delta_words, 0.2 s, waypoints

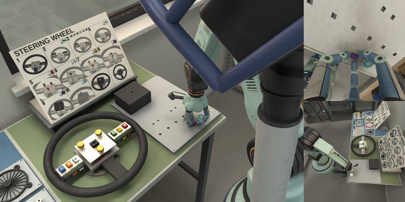R 127 804 747, 0 100 0, 72 0 69, 24, tips 0 -20 146, 18 10 147, -17 10 147. Base. Camera 823, -3 68 74, 100 5 0

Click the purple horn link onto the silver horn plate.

R down 4 tipaway 0t500500500i500499499m500500500 B500500500
